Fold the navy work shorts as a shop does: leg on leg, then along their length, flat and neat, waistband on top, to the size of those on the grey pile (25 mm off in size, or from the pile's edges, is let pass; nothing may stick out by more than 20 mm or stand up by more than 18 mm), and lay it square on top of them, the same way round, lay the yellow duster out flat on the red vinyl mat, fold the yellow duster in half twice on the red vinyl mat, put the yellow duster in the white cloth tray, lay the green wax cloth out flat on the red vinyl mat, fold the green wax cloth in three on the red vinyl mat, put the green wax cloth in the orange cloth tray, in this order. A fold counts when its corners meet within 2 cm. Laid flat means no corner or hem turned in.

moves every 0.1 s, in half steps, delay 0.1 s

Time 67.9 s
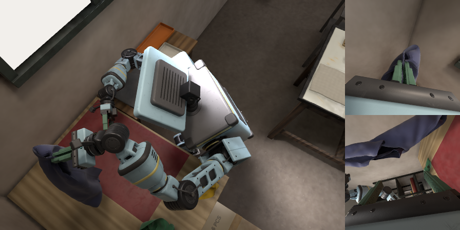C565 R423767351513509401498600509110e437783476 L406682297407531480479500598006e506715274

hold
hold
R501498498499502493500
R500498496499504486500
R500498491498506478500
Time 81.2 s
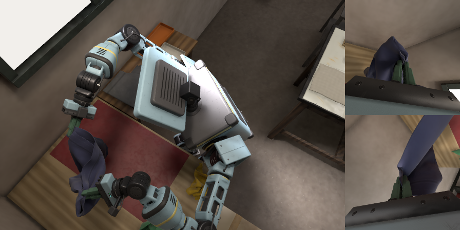C565 R401714329463548421570571510003e448705443 L419726276406532490469426559006e525748243

R494448499513516526500e508490473 L499546518525494500500
R497444498514514528500e511488467 L499544522525494500500
R496450495514514528500e513488464 L500548525523496499500
R498448492512516527500e514488459 L500548530525496500500
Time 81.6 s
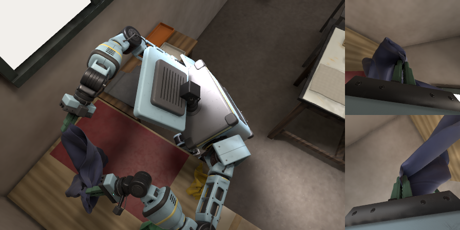C565 R400702328445546431555582511003e450703436 L419736280406533492467416544006e525754243

R499446490512516527500e515488456 L499548531525496500500
R500448488514514528500e517490452 L495550534522496501500
R501450487513514526500e517492452 L494548536522494501500
R502458485511512522500 L496540532521496500500
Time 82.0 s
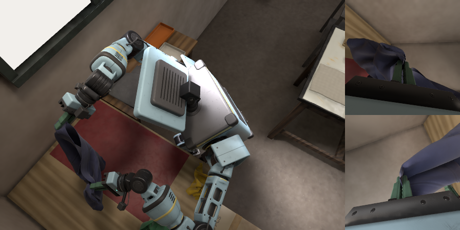C565 R399691326429540442539591515003e453701427 L418747286406534495466410527006e523760243

R501470487506508517500e512496466 L496528523513498501500
R501484494504504509500 L498514512
L500504504503500499500
L500500500
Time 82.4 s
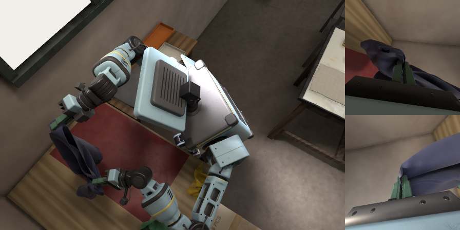C565 R399685324421535450529594518003e456700419 L417753292406534497466407516006e521764244

hold
R500498500
hold
R500498500
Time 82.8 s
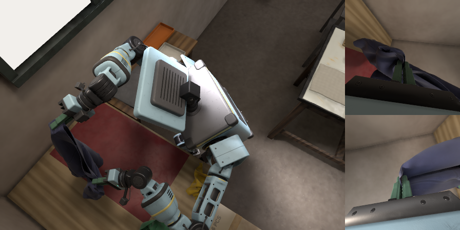C565 R399684324421534450529594518003e456700419 L417753292406534497466407516006e521764244

hold
hold
hold
hold
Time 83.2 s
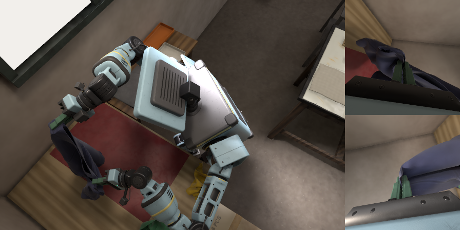C565 R399684324421534450529594518003e456700419 L417753292406534497466407516006e521764244

hold
hold
hold
hold
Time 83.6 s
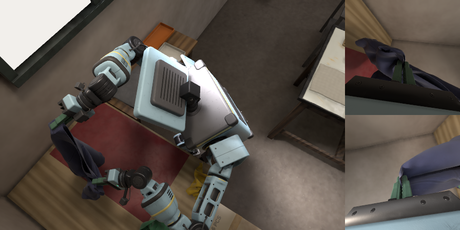C565 R399684324421534450529594518003e456700419 L417753292406534497466407516006e521764244

hold
hold
hold
hold
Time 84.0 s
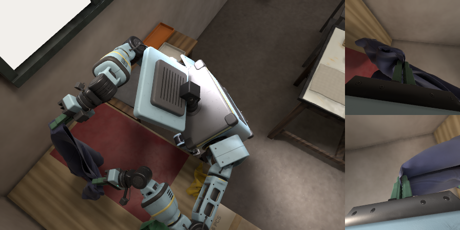C565 R399684324421534450529594518003e456700419 L417753292406534497466407516006e521764244

hold
hold
hold
hold
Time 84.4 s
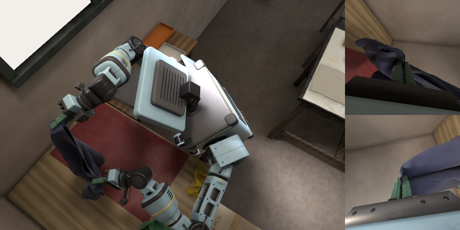C565 R399684324421534450529594518003e456700419 L417753292406534497466407516006e521764244

hold
hold
hold
hold
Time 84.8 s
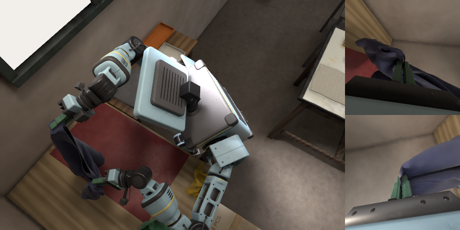C565 R399684324421534450529594518003e456700419 L417753292406534497466407516006e521764244

hold
hold
hold
hold
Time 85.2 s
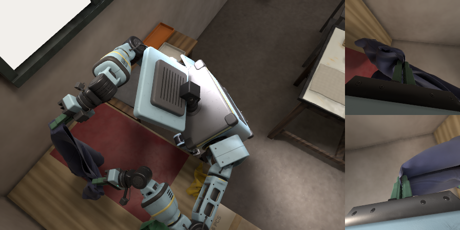C565 R399684324421534450529594518003e456700419 L417753292406534497466407516006e521764244

hold
hold
hold
hold
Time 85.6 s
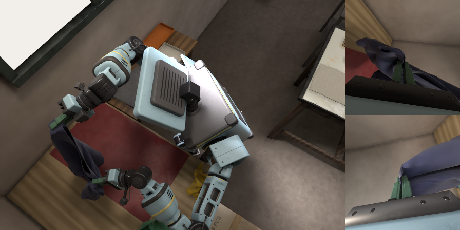C565 R399684324421534450529594518003e456700419 L417753292406534497466407516006e521764244

L500502500500498500515
L500502500500498500513
hold
hold
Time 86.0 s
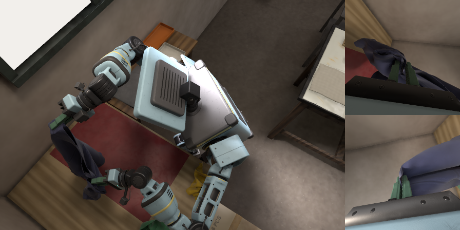C565 R399684324421534450529594518003e456700419 L417754292406534496466407516019e520764244

L500498500500500500519
hold
hold
hold
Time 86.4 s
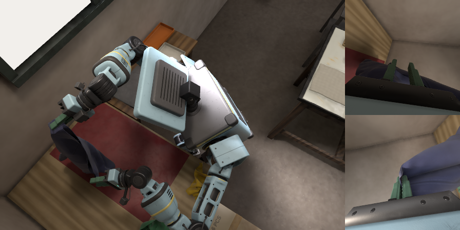C565 R399684324421534450529594518003e456700419 L417754292406534496466407516038e520764244

hold
hold
R495500502499504502500 L517500503503502502509
R488500505499510502500e497504489 L534500505507502504523
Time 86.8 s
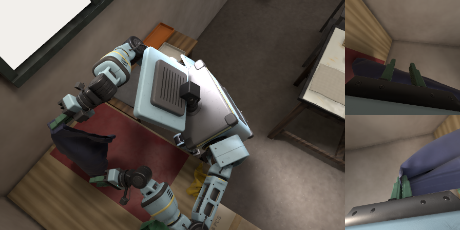C565 R399684324421534450529594518003e456700419 L417754292406534496466407516038e520764244

R484500507501518503500e495510476 L549502511511506504500
R480502507502522501500 L559502517516512504517
R478504506500524500500e497514464 L559508522516518504500
R478504506499524502500 L557514525517522503511
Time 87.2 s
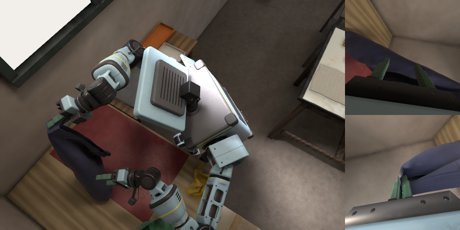C565 R395685325415534459531594515003e456701415 L427754294405531504469405509072e529766240

R479510504499524502500e498518462 L554522530517522503500
R482510504499522502500 L549526532515522502505
R486508501499518502500e501518466 L537522528513518501500
R490504501500514500500 L523516520509514500500
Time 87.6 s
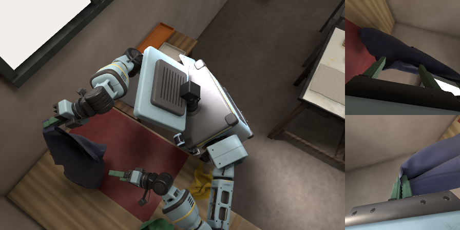C565 R391687326410534474533594509003e455705406 L439758300407527523472404502088e542769237

L511510513504508500500
R499498502499502502500
hold
L500500500
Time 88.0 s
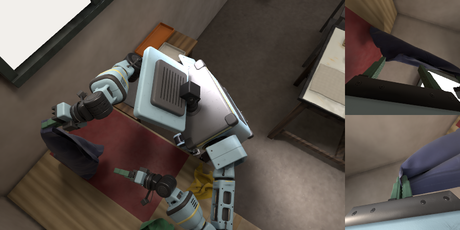C565 R390688326408534480533594507003e456706403 L442760303408526530473404500088e546771237

hold
hold
hold
hold
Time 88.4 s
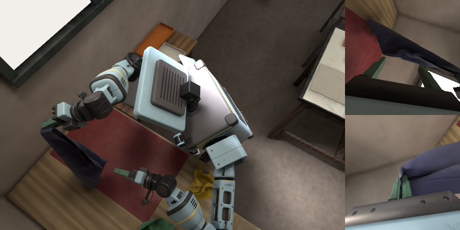C565 R390688326408534480533594507003e456706403 L442761303408526530473404500088e546771237

hold
hold
hold
hold
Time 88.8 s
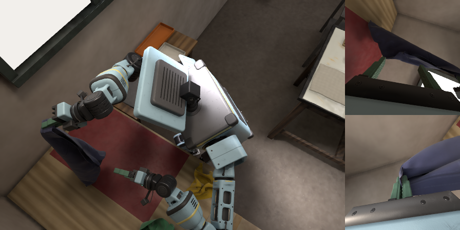C565 R390688326408534480533594507003e456706403 L442761303408526530473404500088e546771237

hold
hold
hold
hold
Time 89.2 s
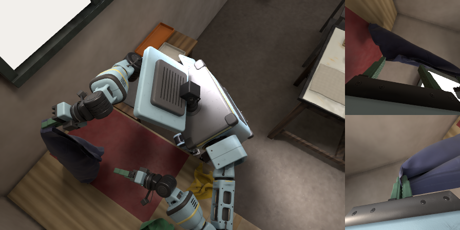C565 R390688326408534480533594507003e456706403 L442760303408526530473404500088e546771237

hold
hold
hold
hold
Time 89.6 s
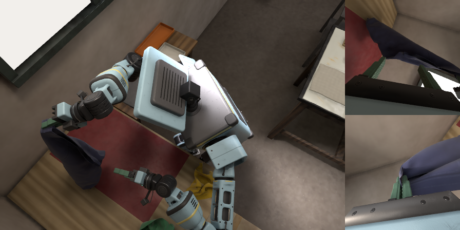C565 R390688326408534480533594507003e456706403 L442760303408526530473404500088e546771237

hold
hold
hold
hold
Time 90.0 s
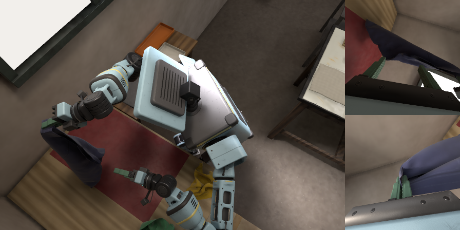C565 R390688326408534480533594507003e456706403 L442760303408526530473404500088e546771237

hold
hold
hold
hold
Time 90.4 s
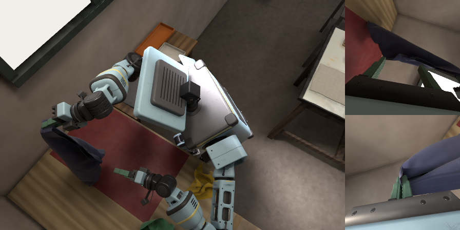C565 R390688326408534480533594507003e456706403 L442761303408526530473404500088e546771237

hold
hold
hold
hold
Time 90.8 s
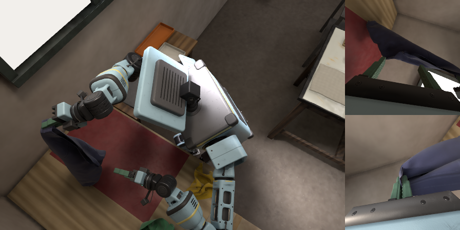C565 R390688326408534480533594507003e456706403 L442761303408526530473404500088e546771237

hold
hold
hold
hold
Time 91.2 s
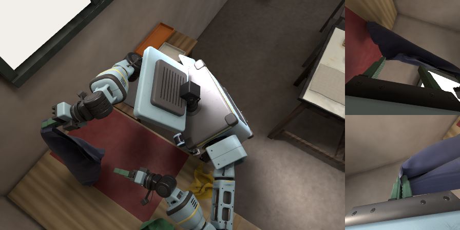C565 R390688326408534480533594507003e456706403 L442760303408526530473404500088e546771237

hold
hold
hold
hold
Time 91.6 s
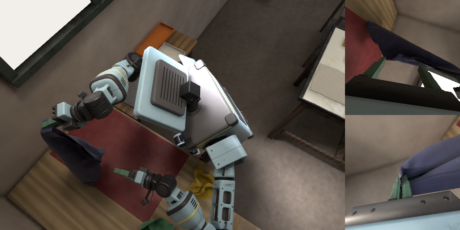C565 R390688326408534480533594507003e456706403 L442760303408526530473404500088e546771237

hold
hold
hold
hold
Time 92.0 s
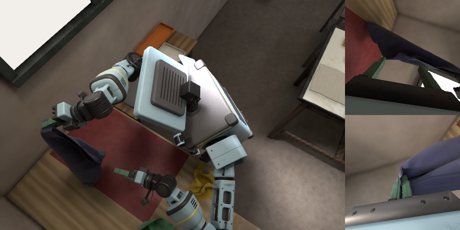C565 R390688326408534480533594507003e456706403 L442760303408526530473404500088e546771237

hold
hold
hold
hold
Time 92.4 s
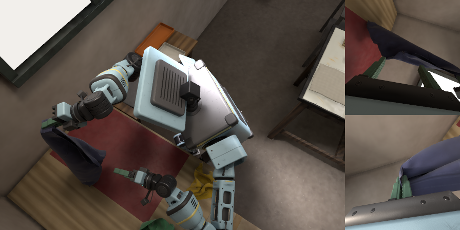C565 R390688326408534480533594507003e456706403 L442760303408526530473404500088e546771237

hold
hold
hold
hold
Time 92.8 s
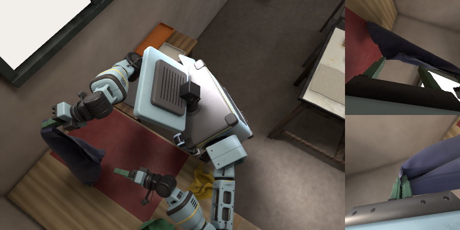C565 R390688326408534480533594507003e456706403 L442760303408526530473404500088e546771237

hold
hold
hold
hold
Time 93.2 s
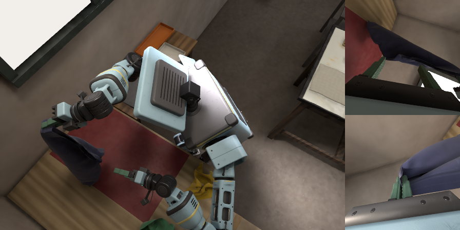C565 R390688326408534480533594507003e456706403 L442760303408526530473404500088e546771237

hold
hold
hold
hold
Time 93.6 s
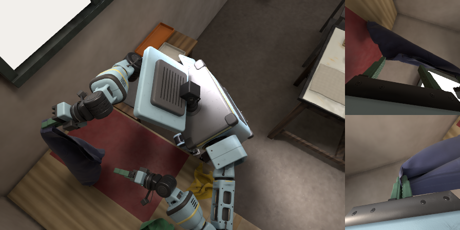C565 R390688326408534480533594507003e456706403 L442760303408526530473404500088e546771237

hold
hold
hold
hold
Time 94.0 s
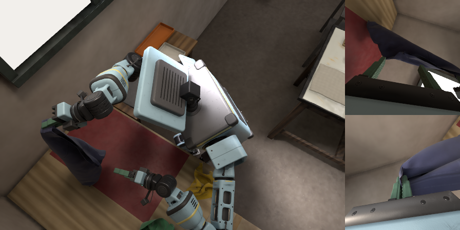C565 R390688326408534480533594507003e456706403 L442760303408526530473404500088e546771237

hold
hold
hold
hold
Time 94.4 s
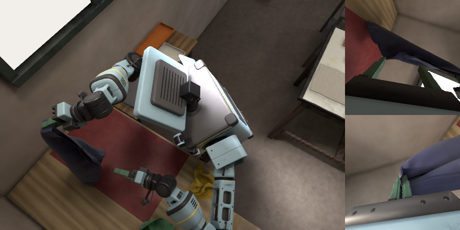C565 R390688326408534480533594507003e456706403 L442760303408526530473404500088e546771237

hold
hold
hold
hold
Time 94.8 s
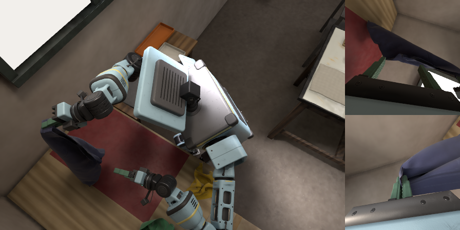C565 R390688326408534480533594507003e456706403 L442760303408526530473404500088e546771237

hold
hold
hold
hold
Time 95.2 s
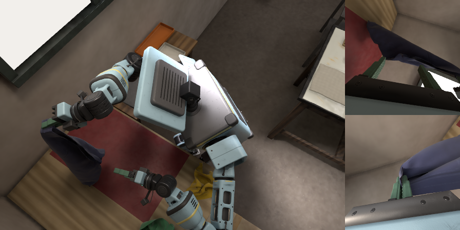C565 R390688326408534480533594507003e456706403 L442760303408526530473404500088e546771237

hold
hold
hold
hold
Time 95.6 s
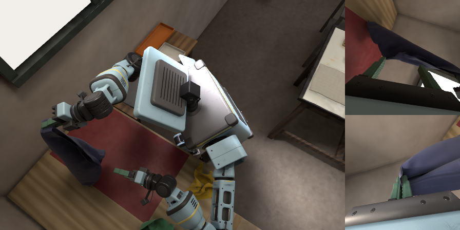C565 R390688326408534480533594507003e456706403 L442760303408526530473404500088e546771237

hold
L497498496506500497503
L495496493514500492496
L491494488520500488500
L488492489525500484500
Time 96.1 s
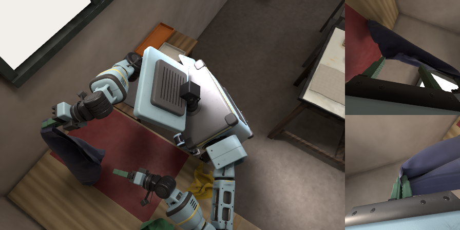C565 R390688326408534480533594507003e456706403 L441760302409527531470405495084e546770237

L485492489529500482500
L484494491529500482495
L485494494529500482500
L485496498529500482500e488494500
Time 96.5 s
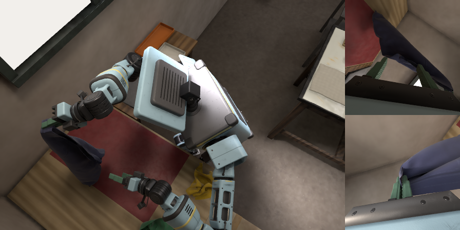C565 R390688326408534480533594507003e456706403 L438759300413532537458413476079e544770237

L485496503529500484500
L484496505529500484495
L483498506529500482500
L482498508529500482500
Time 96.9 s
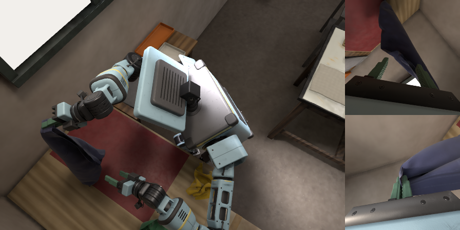C565 R390688326408534480533594507003e456706403 L435758300417534545447426458074e541769238

L481498510528500483500
L480500512529500482495
L480500516529500482500
L479498518528500483500
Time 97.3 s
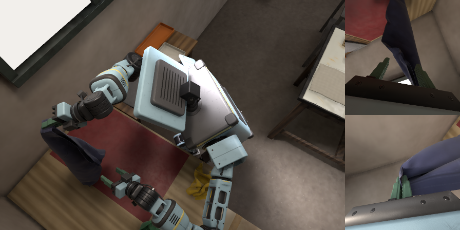C565 R390688326408534480533594507003e456706403 L430757302422534552438445444069e535771239

L476498519528500483500
L475498520529500482497
L472502526527500481507
L465506533527502481500
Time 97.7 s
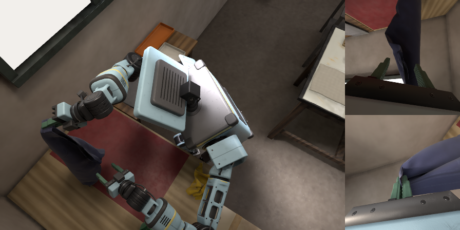C565 R390688326408534480533594507003e456706403 L425757307427532560432468434066e527772241

L456516546524502481500
L450524557519502483500e441506531
R500500500 L457522549514500487500
L469516535509500491500
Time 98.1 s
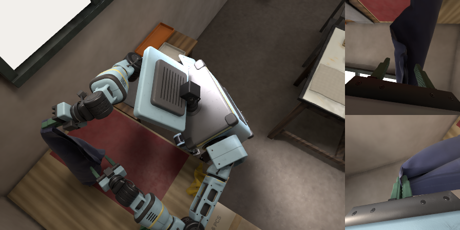C565 R390688326408534480533594507003e456706403 L416760316432531567428490431066e516775247

L485510519505500496500
hold
hold
L503500499500500500500
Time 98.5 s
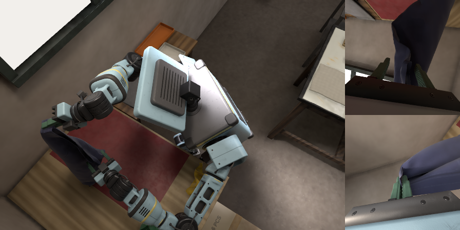C565 R390688326408534480533594507003e456706403 L411763321434531568428497431066e511775250

hold
L500500500
hold
hold
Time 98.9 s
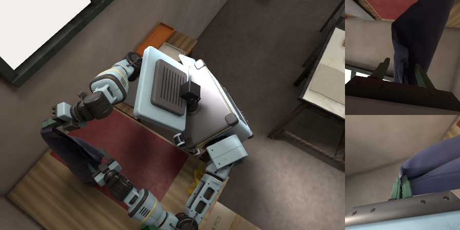C565 R390688326408534480533594507003e456706403 L411763321434531568428497431066e511775250

L500500500500500500483
hold
hold
hold
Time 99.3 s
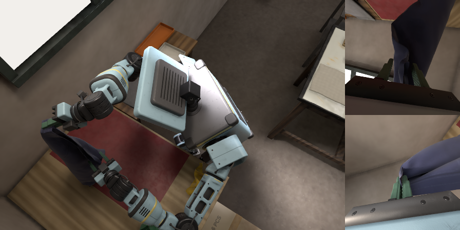C565 R390688326408534480533594507003e456706403 L411763321434531568428497431049e511775250

L500498500500500500484
hold
hold
hold
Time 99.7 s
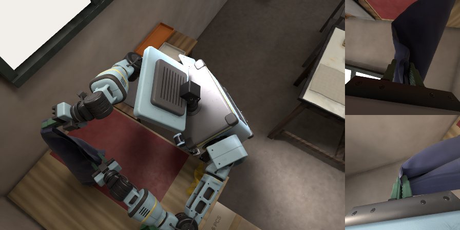C565 R390688326408534480533594507003e456706403 L411763321434531568428497431033e511775250

L502500501500500500483
hold
hold
hold
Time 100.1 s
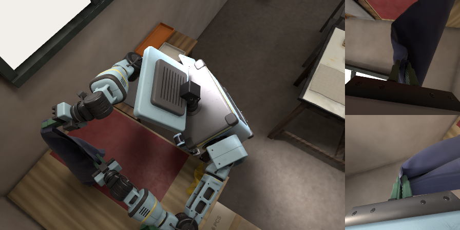C565 R390688326408534480533594507003e456706403 L412763321434531568428497431016e511775250

L500500500500500500492
L500500500500500500492
L500500500500500500495
hold
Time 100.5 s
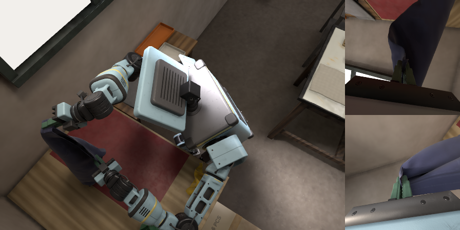C565 R390688326408534480533594507003e456706403 L411763321434531568428497431005e511775250

hold
hold
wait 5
R500500504e494506503 L502494488494498503500
R499500511 L506486473487494507500
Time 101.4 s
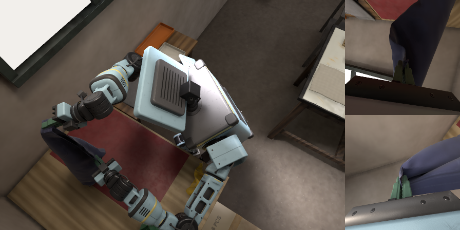C565 R390688326408534480533594507003e456706403 L411763321433531568428496431003e511775250

R496502519500498500500e482508520 L509476459481492510500
R498502524500498500500 L510468453474490513500
R499506527501498498500e476508530 L510466449472488514500
R499502527501498498500 L509464450473488515500
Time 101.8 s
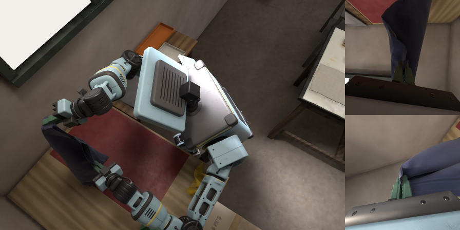C565 R389689330408534479533594508003e452708407 L413757312426535558434479428003e515771247

R499504527501498498500e478508531 L509462450473488515500
R501506526500498500500 L509462455472488514500
R501506528500498500500 L507458458472488514500
R501508528499498497500 L507458463473488515500
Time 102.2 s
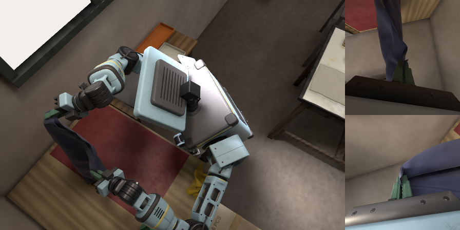C565 R389690336409535478534594509003e447709414 L416749301418538543443457429003e520764244

R502506529499498497500 L508454470473488515500
R502506529501498498500 L508452473472488514500
R504508530501498498500 L506452476471488511500
R505508528501498498500 L505452482471488507500
